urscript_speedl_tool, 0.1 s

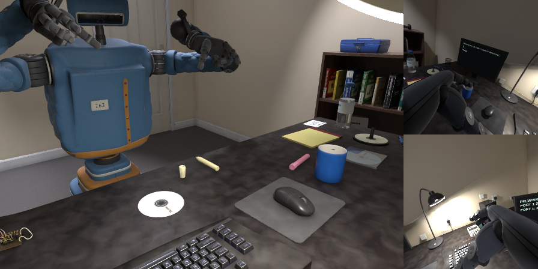R -254 0 624, 81 57 -15, -3 -21 -98, 96, tips 17 -12 122, 29 104 124, 6 105 125, -13 40 67. L 53 76 854, 11 63 -77, -99 4 -11, 68, tips 17 12 122, 29 -101 125, 6 -44 75, -13 -40 67. Camera 407, 0 33 94, 100 1 0

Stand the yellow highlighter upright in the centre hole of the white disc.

speedl(in_tool([-0.034, -0.064, 0.118, 0.26, -0.20, -0.24]), a=5) # right
rq_move(49) # right
set_thumb([0.001, 0.023, -0.005]) # right
set_index([-0.002, -0.020, -0.004]) # right
set_middle([0.000, -0.015, 0.000]) # right
set_ring([0.000, 0.000, 0.000]) # right
speedl(in_tool([-0.072, 0.028, 0.054, 0.02, -0.13, 0.89]), a=5) # left
rq_move(122) # left
set_thumb([0.001, -0.023, -0.005]) # left
set_index([0.006, 0.005, -0.009]) # left
set_middle([0.000, 0.000, 0.000]) # left
set_ring([0.000, 0.000, 0.000]) # left
